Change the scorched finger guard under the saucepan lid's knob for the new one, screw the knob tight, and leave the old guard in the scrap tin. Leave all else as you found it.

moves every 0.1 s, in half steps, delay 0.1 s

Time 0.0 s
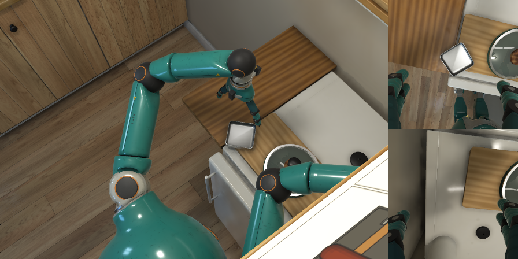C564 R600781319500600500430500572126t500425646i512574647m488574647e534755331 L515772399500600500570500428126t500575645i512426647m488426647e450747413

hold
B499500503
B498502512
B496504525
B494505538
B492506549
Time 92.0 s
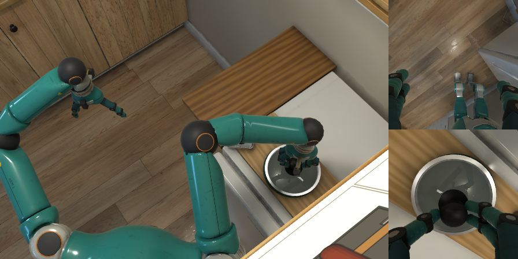C564 R558803364500600500403500526036t500473645i512526646m488526646e488722351 L406772399500600500599500490126t500575645i512426647m488426647e347747368

Rt500524492i500481495m500481495
Rt500527488i500479492m500478492
Rt500525489i500481493m500480493
R500500500500502500500t500520493i500485495m500484495
R500500500500538500500t500519493
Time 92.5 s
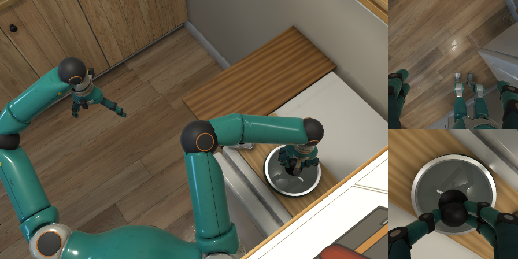C564 R558803364500600500404500526030t500476645i512523646m488523646e488722351 L406772399500600500599500490126t500575645i512426647m488426647e347747368

R500502500500586500500e482554534
R500504500500612500500e478568540
R500506500500616500500t500522492i500483495m500482494e485556531
R500506500500618500500t500524490i500481494m500480493e492544521
R500506500500618500500t500527489i500479493m500478492e493540518
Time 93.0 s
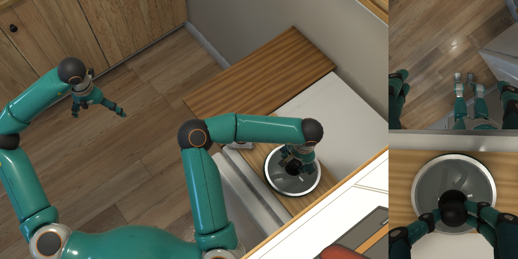C564 R558803363500600500445500584030t500476645i512523646m488523646e484733358 L406772399500600500599500490126t500575645i512426647m488426647e347747368

R500506500500618500500e495538518
R500506500500618500500e498536516
R500504500500618500500e499536513
R500504500501618502500e499536513
R501506502501618502500e501534513
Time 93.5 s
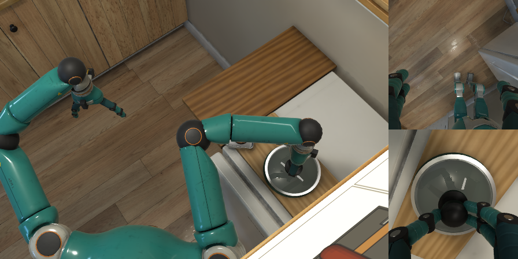C564 R558803363501600500549499587030t500476645i512523646m488523646e483743362 L406772399500600500599500490126t500575645i512426647m488426647e347747368

R501506502500620500500e501520506
R501506502500620500500e502518506
R501506502500618500500e501524508
R501506502500618500500e504528509
R500506500500618500500e506530508
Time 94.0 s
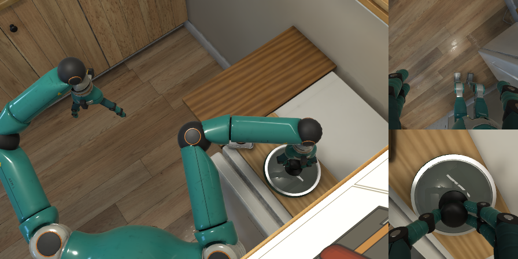C564 R558803363501600500600499497030t500476645i512523646m488523646e483749364 L406771399500600500599500490126t500575645i512426647m488426647e347747368

R500506500501618502500e506530508
R503504501501618502500e506528508
R502506499500618500500e505526507
R500506500500618500500e502526506
R502506499500618500500e507526506
